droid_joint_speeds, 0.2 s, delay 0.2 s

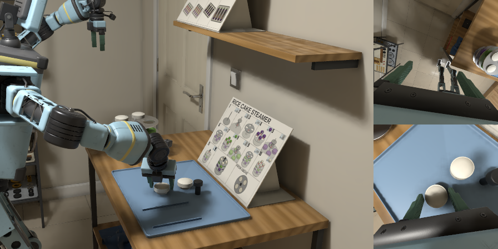R joints 98 83 -105 95 -67 48 -54, 445 -461 34, 30 40 -87, 80 -60 0, 61. L joints 135 45 -88 81 -72 115 -139, 481 310 403, 0 0 -100, 0 -100 0, 110. Torso joints 485. Base. Camera -163 -1718 725, 46 83 -32, 88 -48 2

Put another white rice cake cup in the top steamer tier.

[0.05, 0.04, 0.05, 0.05, -0.04, 0.09, 0.06, 0.54, 0.00, 0.00, 0.00, 0.00, 0.00, 0.00, 0.00, 0.00, 0.000, 0.000, 0.000, 0.00]
